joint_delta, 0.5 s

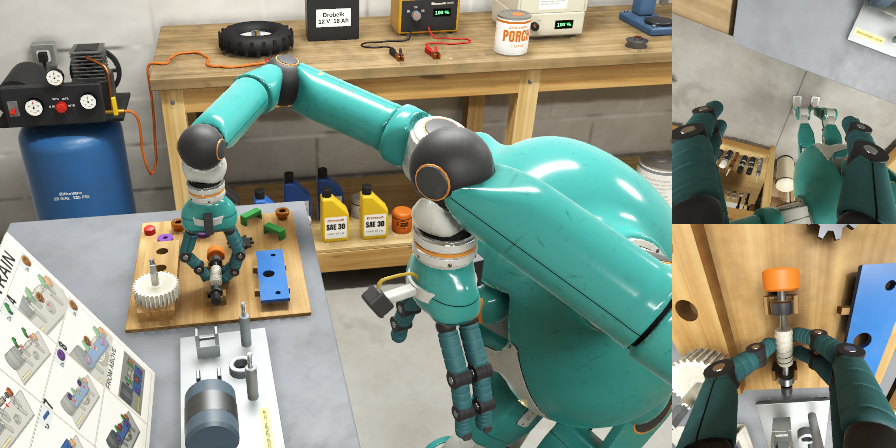R joints 116 86 -81 110 103 -87 -115, 485 -283 38, 0 0 -100, -96 27 0, 17, tips 0 -17 146, 12 17 147, -12 17 147. L joints 136 89 -68 111 -56 112 -30, 394 266 228, 0 0 -100, 0 -100 0, 126, tips 0 75 145, 12 -74 147, -12 -74 147. Torso joints 381. Base. Camera 716 741 742, -35 -79 -51, -91 41 -1

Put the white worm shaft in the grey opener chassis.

R500500500500500500500484t500513495i500491497m500491496
